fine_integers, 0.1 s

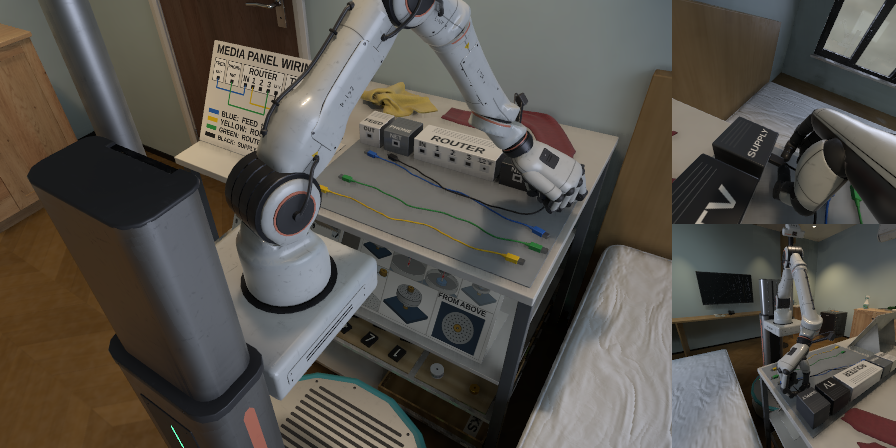R 662 -291 26, 30 -1 -95, -1 -100 0, 0, tips 22 50 154, 26 78 157, 9 62 93, -14 59 82, -30 58 75. Base. Camera -374 -469 797, 59 48 -65, 58 -81 -8
66216,-29063,2648,30991,-89,4805,0,2215,5040,15448,2624,7845,15666,920,6233,9268,-1397,5946,8233,-3048,5828,7493,0,0,0

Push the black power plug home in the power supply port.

66014,-29016,2641,31003,-126,4762,0,2654,5707,15230,2697,7387,15452,917,6337,9010,-1483,5985,8078,-3027,5890,7293,-4,1,-4
